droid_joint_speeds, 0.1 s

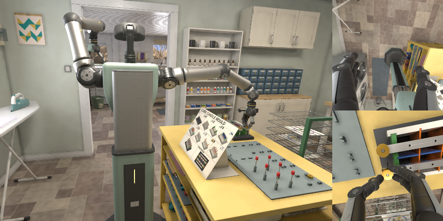R joints 40 107 -93 51 -52 41 55, 80 -875 949, 2 0 -100, 99 -11 2, 18, tips 0 -18 144, 23 13 145, 0 18 146, -23 78 145. L joints 161 17 -144 86 -84 65 -142, 508 225 1362, 0 0 -100, 0 -100 0, 126, tips 0 76 145, 23 -74 147, 0 -74 147, -23 -74 147. Torso joints 785. Base. Camera -1130 69 1432, 93 -24 -26, -24 -97 3

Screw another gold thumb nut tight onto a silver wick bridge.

[0.45, -0.11, -0.02, -0.29, -0.57, -0.21, 1.60, 0.97, 0.000, 0.000, 0.000, 0.000, 0.000, 0.000, 0.000, 0.000, 0.000, 0.000, 0.000, 0.000, -0.01, -0.01, -0.01, -0.02, 0.00, 0.01, -0.01, 0.00, 0.000, 0.000, 0.000, 0.000, 0.000, 0.000, 0.000, 0.000, 0.000, 0.000, 0.000, 0.000, 0.000, 0.000, 0.000, 0.00]
